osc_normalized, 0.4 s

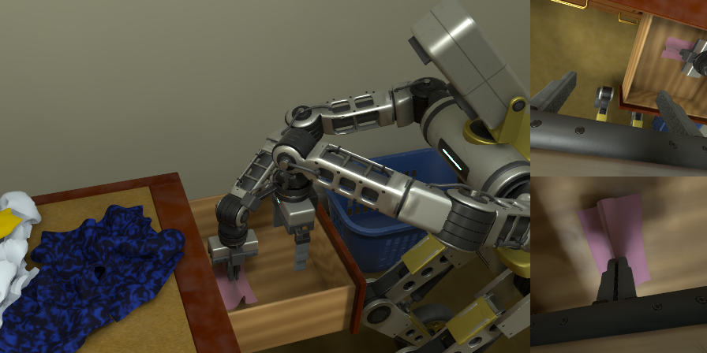R 554 -143 597, 0 0 -100, -100 0 0, 2. L 518 115 940, 0 0 -100, 0 -100 0, 110. Camera 853 943 1802, -25 -74 -62, -95 31 3

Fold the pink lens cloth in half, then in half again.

[0.000, 0.003, 0.226, 0.000, 0.000, 0.000, 0.99, 0.000, 0.000, 0.000, 0.000, 0.000, 0.000, -1.00]
